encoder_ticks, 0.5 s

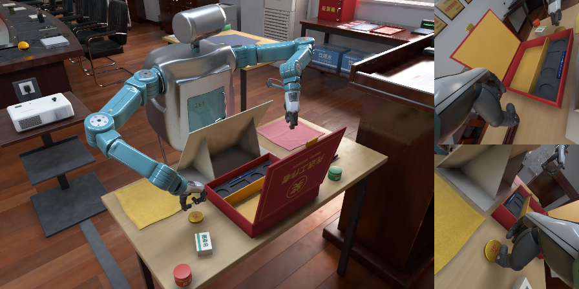R joints 84 64 -93 86 123 -61 -81, 476 -315 54, 0 0 -100, 2 100 0, 10, tips 18 29 106, 18 65 108, 6 43 74. L joints 108 57 -96 124 72 -58 39, 481 160 201, 0 0 -100, -82 57 0, 19, tips 17 -23 106, 17 -70 108, 6 -44 74. Torso joints 260. Base. Camera 1229 -755 854, -68 50 -53, 61 79 -5
3008,2772,988,3025,3444,1348,1128,10,18,29,106,18,65,108,6,43,74,3280,2692,952,3456,2870,1391,2488,19,17,-23,106,17,-70,108,6,-44,74,260,0,0,2048

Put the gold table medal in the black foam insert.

2994,2764,988,3006,3451,1345,1096,10,18,28,109,17,67,111,6,43,76,3280,2692,952,3456,2871,1391,2487,19,17,-23,107,18,-70,108,6,-44,74,260,0,0,2048
